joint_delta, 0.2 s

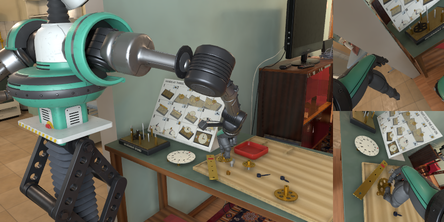R joints 56 80 -91 101 103 -23 -45, 405 -339 894, 5 -5 -100, 68 73 0, 3, tips 17 33 106, 18 58 108, 6 45 63, -10 43 56, -22 42 51. L joints -57 20 37 139 45 -54 -8, 229 381 941, 0 1 -100, -100 0 0, 96, tips 15 12 123, 21 -106 124, 4 -106 125, -13 -107 122, -28 -104 102. Torso joints 396. Base. Camera -470 -890 1390, 69 66 -29, 68 -73 -5

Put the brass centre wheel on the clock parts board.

R455509538420680471293497t500503499i501494497m500499501r500499500l500500500 B500500500
